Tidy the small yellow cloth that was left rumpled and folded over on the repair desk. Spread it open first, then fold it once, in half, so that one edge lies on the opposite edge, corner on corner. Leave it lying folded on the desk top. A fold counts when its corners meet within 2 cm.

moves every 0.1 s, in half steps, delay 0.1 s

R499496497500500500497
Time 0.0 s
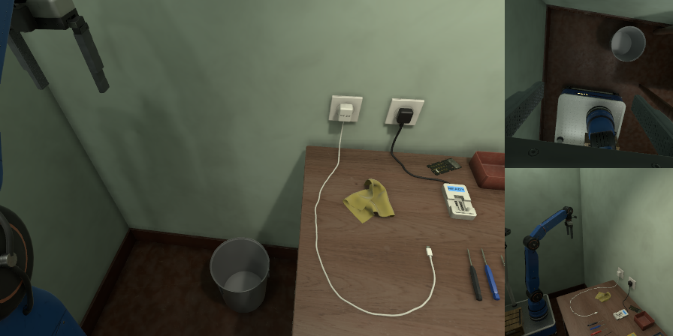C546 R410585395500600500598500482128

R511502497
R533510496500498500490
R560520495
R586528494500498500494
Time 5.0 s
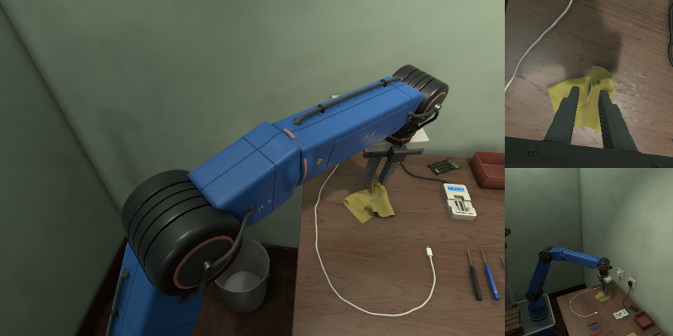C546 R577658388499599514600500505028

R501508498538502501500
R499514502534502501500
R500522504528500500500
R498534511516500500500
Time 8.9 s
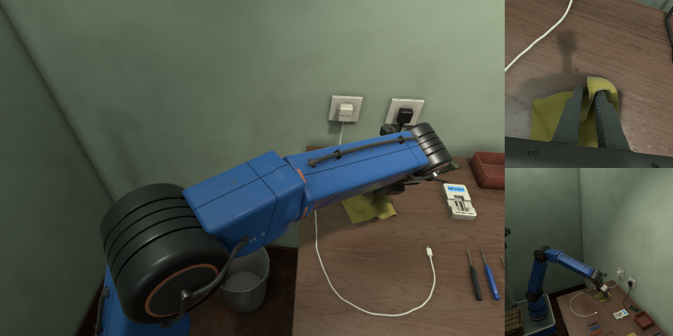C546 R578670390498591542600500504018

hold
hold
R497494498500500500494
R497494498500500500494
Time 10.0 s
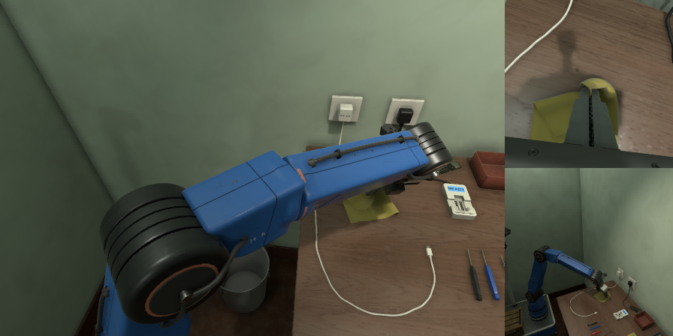C546 R577670390498591542600500504002

R485460489491498508500
R477436484483496513500
R472424481477494519500
R467416477475494523500
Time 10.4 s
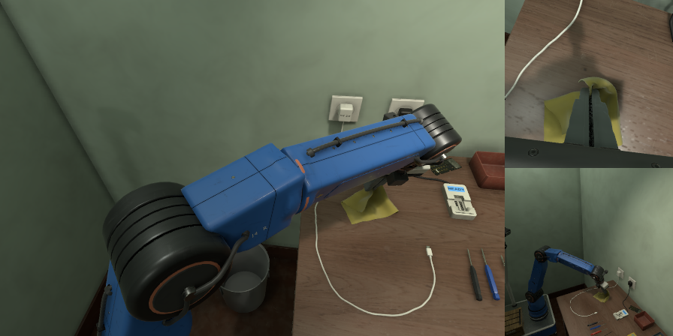C546 R574661388492594534600507505002

R462418474474494524500
R455422470473494526500
R450428467473494526500
R446434462474494524500
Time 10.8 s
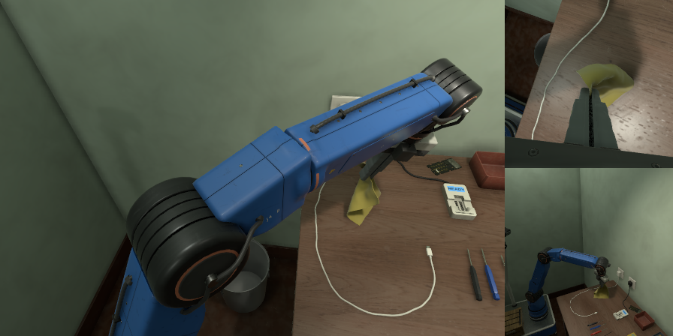C546 R567646383475595517597524506002

R444442461474494524500
R453456466479494520500
R466468476485496514500
R480480486491498508500
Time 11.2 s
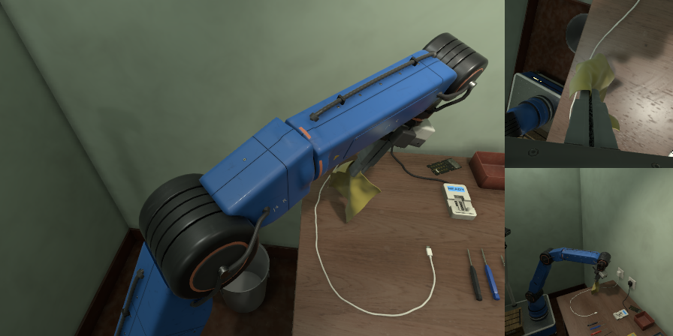C546 R557636376462592501592538504002

hold
hold
hold
hold
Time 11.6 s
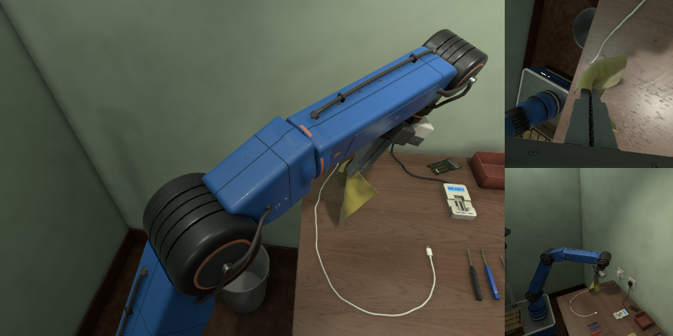C546 R556635375459591498591541503002

hold
hold
hold
hold
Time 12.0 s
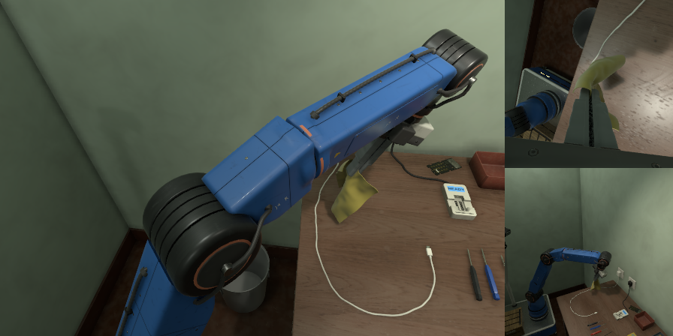C546 R556635375459591498591541503002

hold
hold
hold
hold
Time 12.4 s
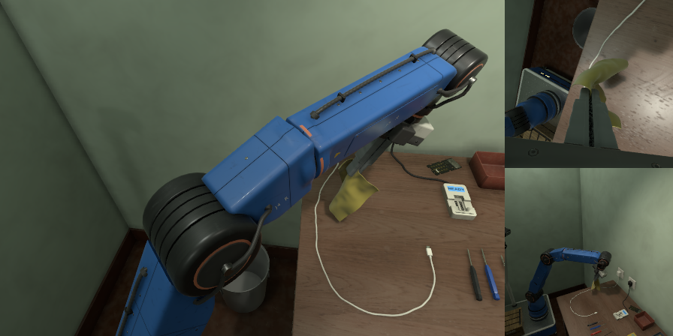C546 R556635375459591498591541503002

hold
hold
hold
hold
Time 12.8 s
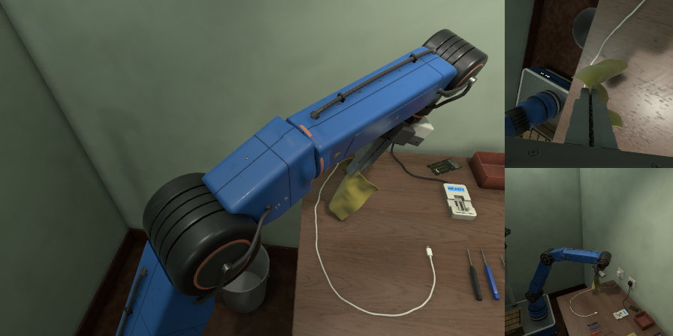C546 R556635375459591498591541503002

hold
hold
hold
hold
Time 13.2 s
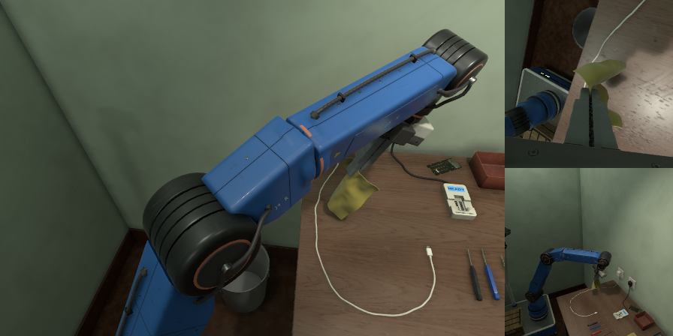C546 R556635375459591498591541503002

hold
hold
hold
hold
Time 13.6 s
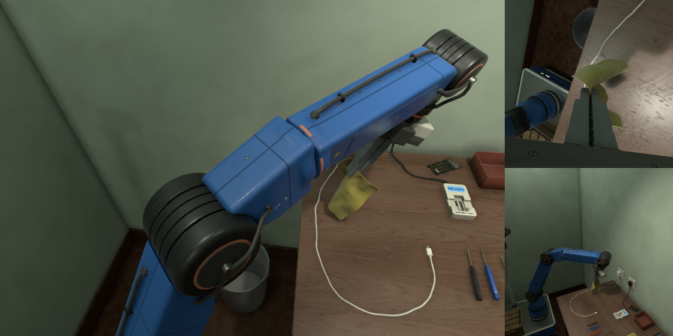C546 R556635375459591498591541503002

hold
hold
hold
hold
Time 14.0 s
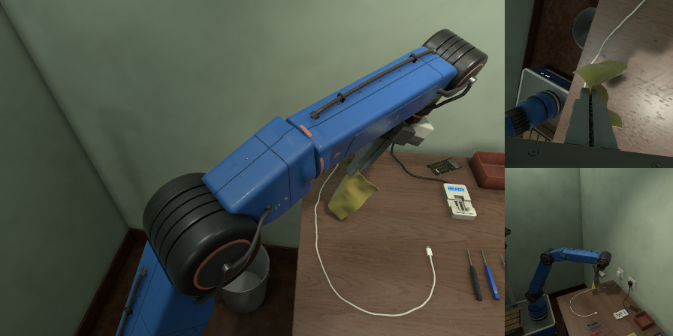C546 R556635375459591498591541503002

hold
hold
hold
hold
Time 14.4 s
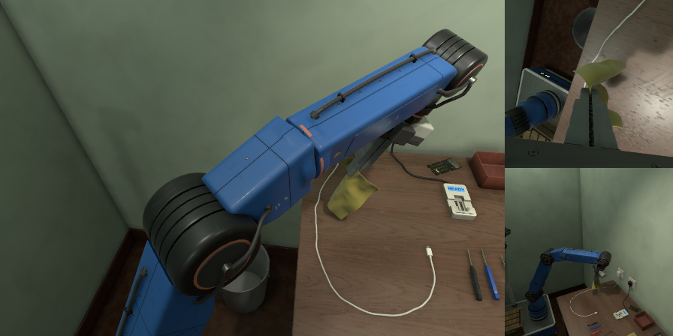C546 R556635375459591498591541503002

hold
hold
hold
hold
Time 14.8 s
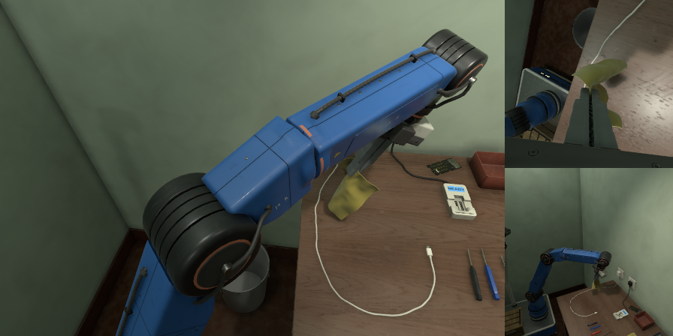C546 R556635375459591498591541503002

hold
hold
R507512500
R519528499
R539542500502500501500
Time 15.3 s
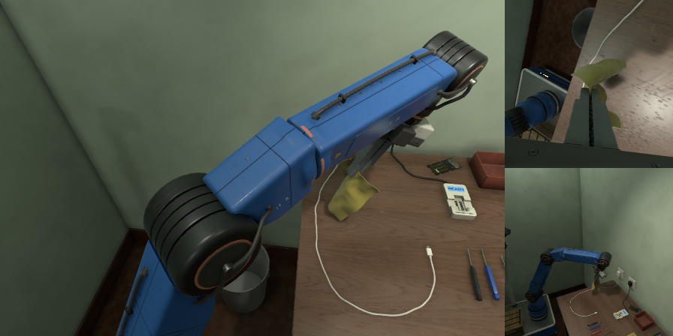C546 R557637375459591498591541503002

R554542499
R563542499
R564538502
R565540503
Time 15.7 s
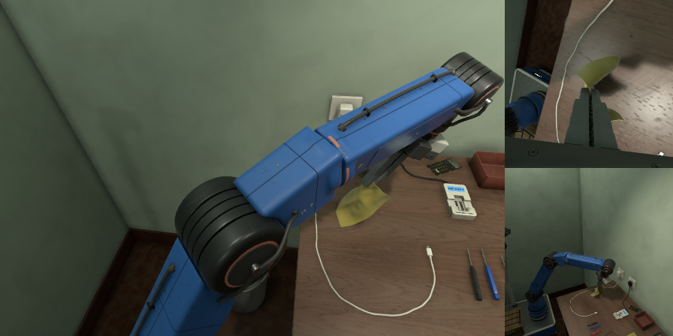C546 R568646375459591499591541504002

R564542502
R564548502
R564550502
R562552501
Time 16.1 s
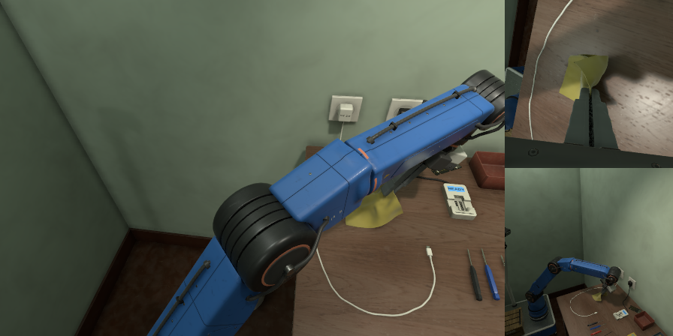C546 R582656376459591499591541504002

R560548500
R553538500
R545530503
R537522500
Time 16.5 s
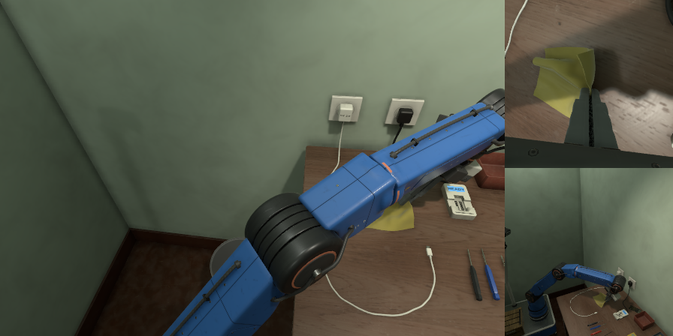C546 R594666377459591499591541504002

R532516500
R520506498
R507500500
hold
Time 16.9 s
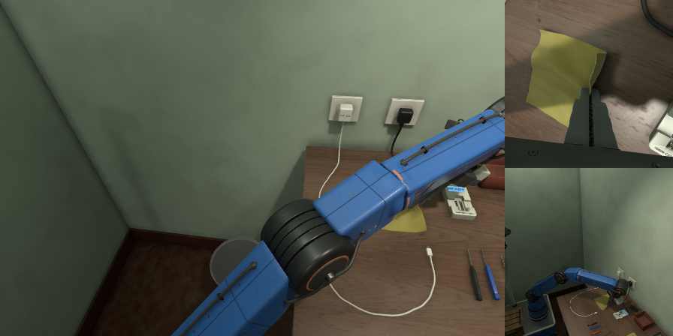C546 R600670377459591499591541504002

hold
hold
hold
R497496498500500500512
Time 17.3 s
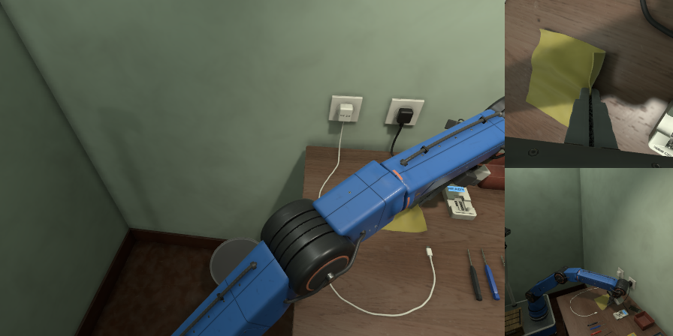C546 R600670377459591499591541504002

hold
hold
hold
hold
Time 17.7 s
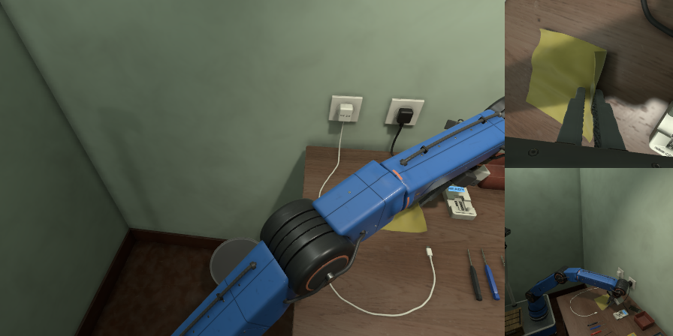C546 R600670377459591499591541504014

hold
R503490499500500496500
R512480500501500491500
R516466500500500484505
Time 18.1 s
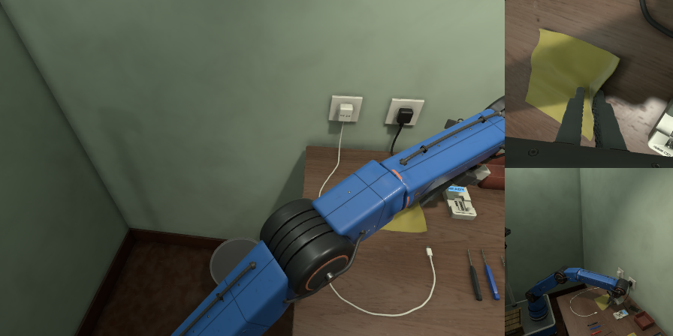C546 R601668377462592499592538504014

R519452499501500475500
R503442499500500468514
R474442497501500466500
R444454498501500466500
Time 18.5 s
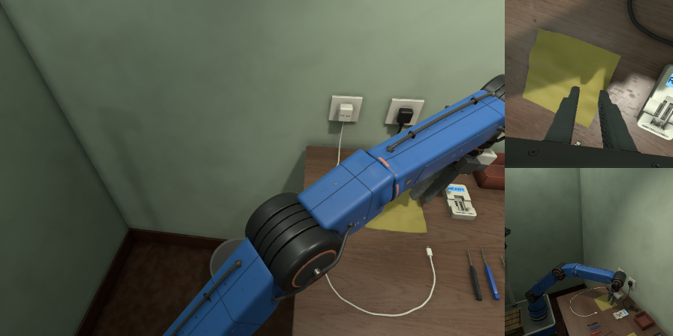C546 R602660377477597499597523504028

R422468495502500469500
R420482495501500475500
R436488495501500482500
R460492498502500489500
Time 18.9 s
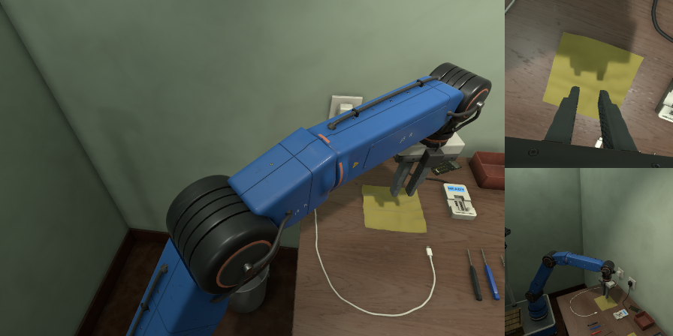C546 R588656376497600500600503504028

R480494498
hold
hold
hold
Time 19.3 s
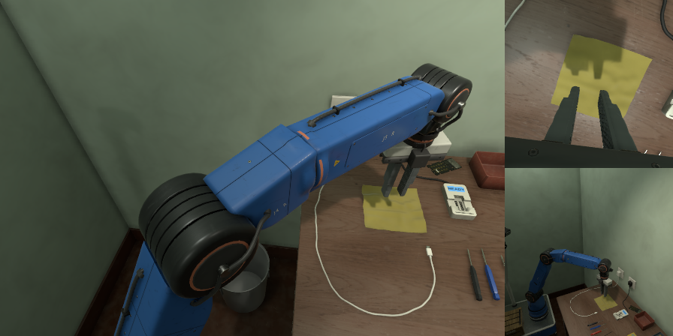C546 R585655376500600500600500504028

hold
hold
R499494497
R500494496
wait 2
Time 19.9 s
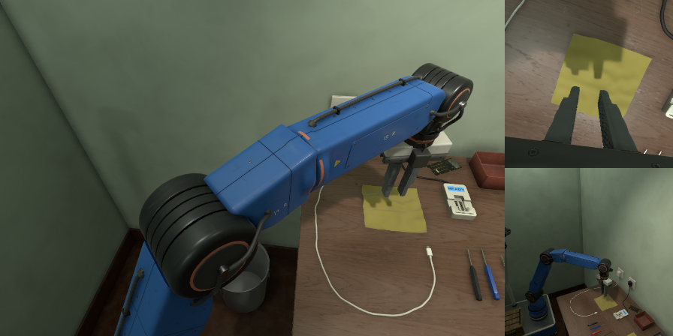C546 R585655376500600500600500504028

hold
R486504504499504497500
R473514507499512497500
R455526514500520500500
R448536518500526500500
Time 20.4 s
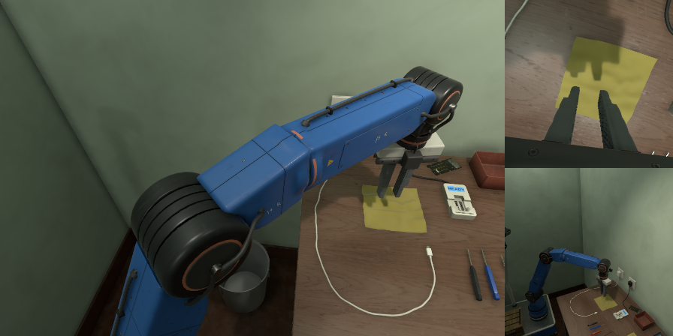C546 R582658377501600500600499498028

R453544517500522500500
R466546511500514500500
R482540503500508500500
R493532500
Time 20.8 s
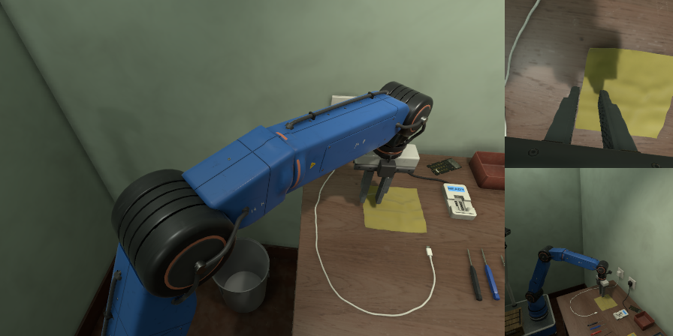C546 R573669380501600499599499484028

R498520499
R498516499
R498506499
hold
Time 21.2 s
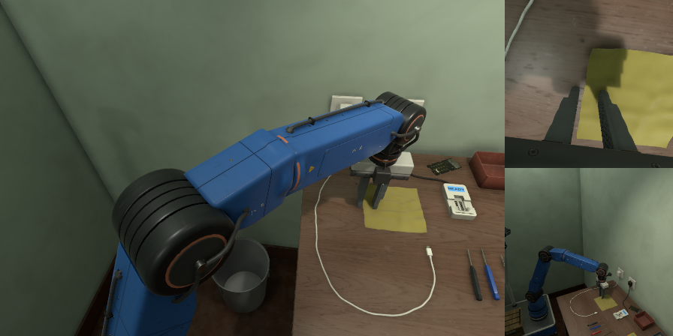C546 R573672380501600499599499484028

hold
R498500499500500500493
hold
hold
R499500497
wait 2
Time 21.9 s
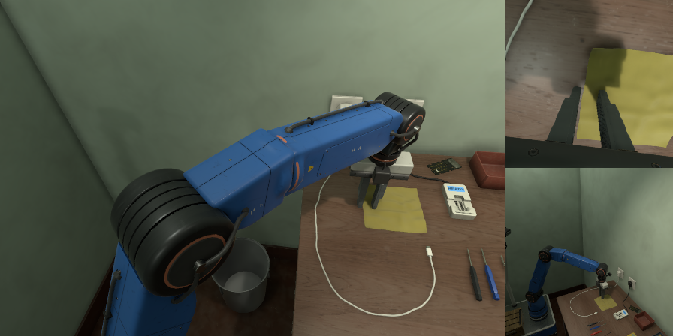C546 R573672380501600499599499484021

hold
hold
R497500498500500500490
R498500499500500500490
hold
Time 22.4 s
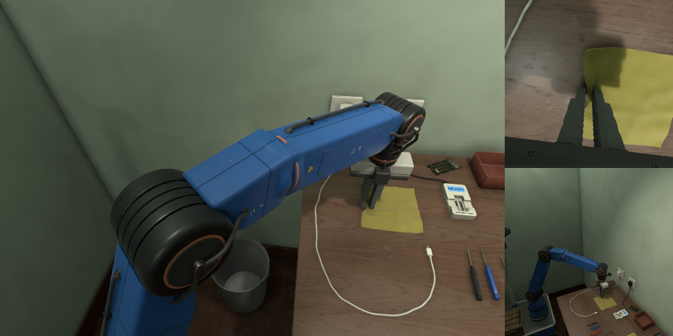C546 R573672380501600500599498484011

hold
hold
R498500499502500501494
R498500499502500501494
hold
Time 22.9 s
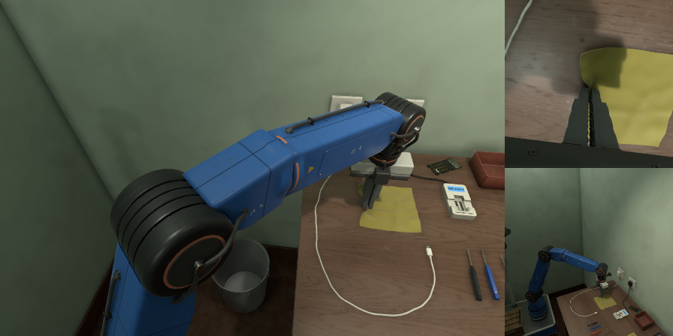C546 R573672380501600500599499484004

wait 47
R501490498
R506474497
R518452497
R529436494
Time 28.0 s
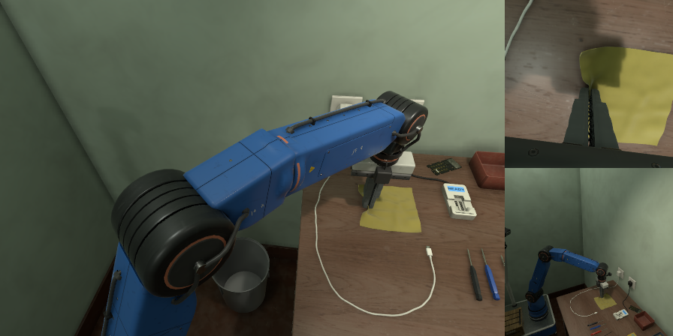C546 R574671380501600500599499484003

R543438493
R559450490
R569476489
R572500486
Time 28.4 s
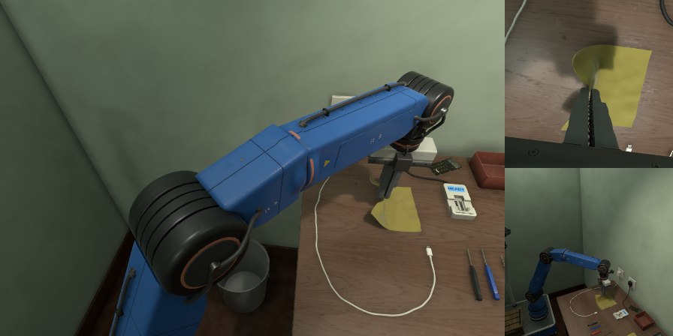C546 R583660379501600500599499484003

R564522489
R552536490
R534542494
R519542495
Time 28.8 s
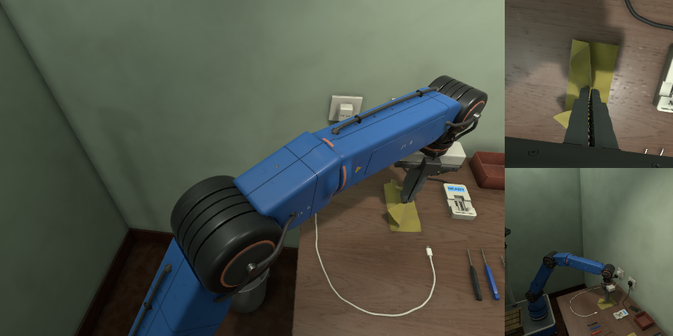C546 R596663377500600500599500484003

R507528495
R501510498
R498498499
hold
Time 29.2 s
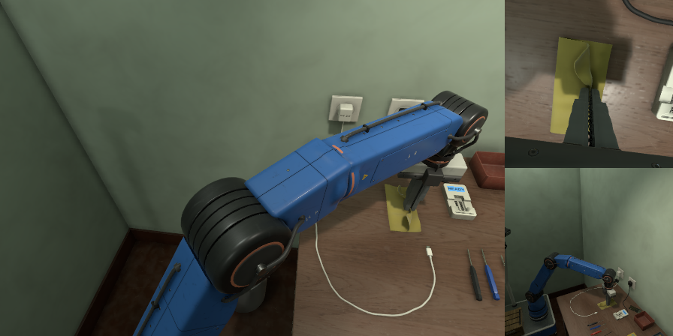C546 R599670376501600500599499484003

hold
hold
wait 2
R497496501
hold
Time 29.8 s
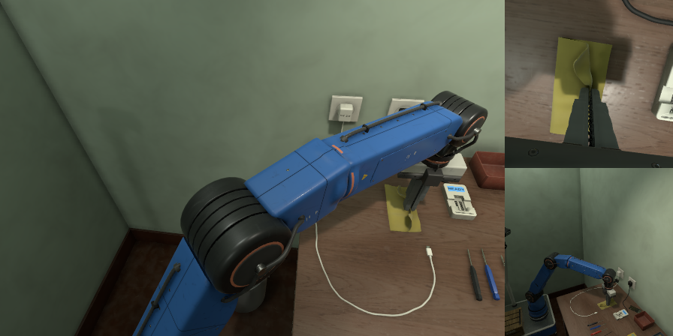C546 R599670376501600500599499484003

hold
hold
R498494499500498500527
hold
R497494498500500500500
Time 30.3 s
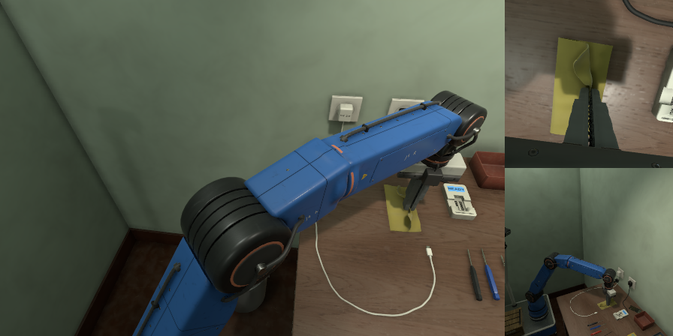C546 R599670377501600500599499485003

R497496498
hold
hold
R508494498
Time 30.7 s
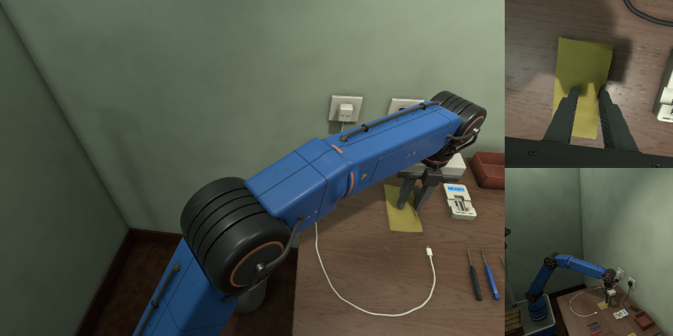C546 R599671377501600500599499484030

R524496495
R539496492
R547492490
R542472492500500500512
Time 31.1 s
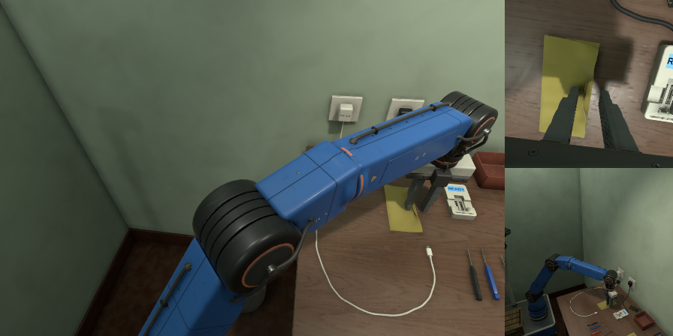C546 R605670376500600500599500484030

R526442494
R511412497501500498540
R500396500499500497540
R495404501498500499540
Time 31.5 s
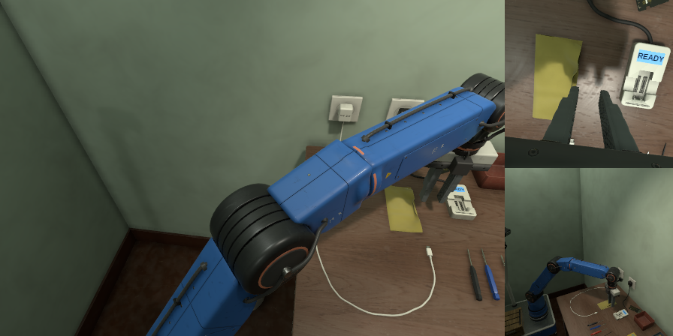C546 R610658375501600500599499484044

R493422500500500500540
R494450499500500500540
R497474498
hold
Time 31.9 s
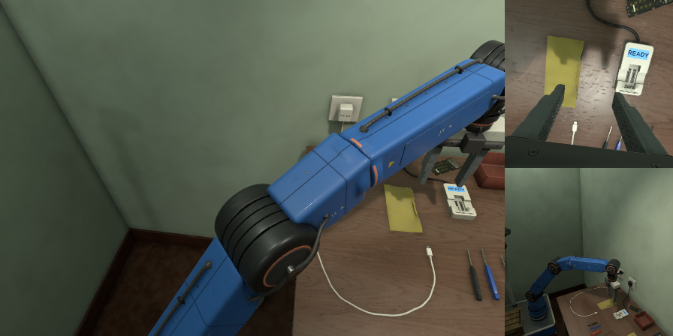C546 R609645375501600500599499484093

hold
hold
hold
hold
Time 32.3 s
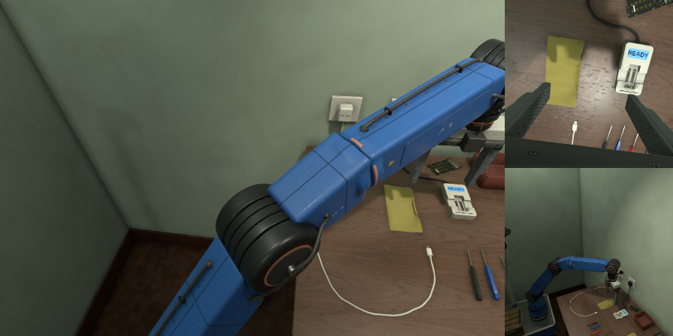C546 R609645375501600499599499484110

hold
hold
hold
hold
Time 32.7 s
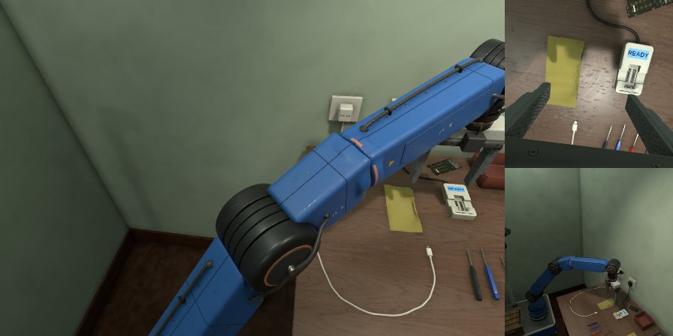C546 R609645375501600499599499484110

hold
hold
hold
hold
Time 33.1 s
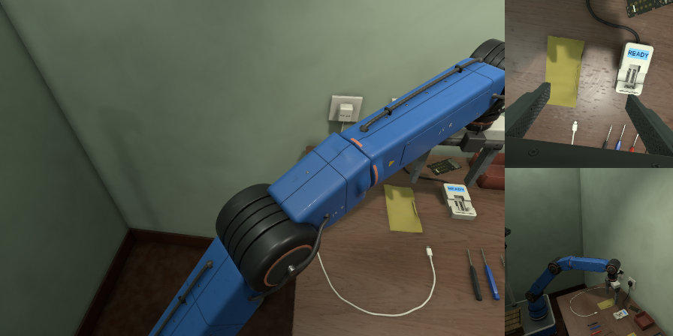C546 R609645375501600499599499484110

done
